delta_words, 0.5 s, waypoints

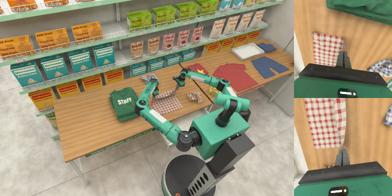R 371 1432 1306, -18 98 -9, -48 -1 88, 2. L 129 1436 1191, 8 100 3, -43 1 90, 2. Base. Camera 2359, 3 77 63, 100 -4 0

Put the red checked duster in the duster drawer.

R right 49 down 63 near 111 tipaway 22 cw 1 tipleft 11 close 2 L right 49 down 59 near 112 tipaway 23 tipleft 11 close 2 B500500500
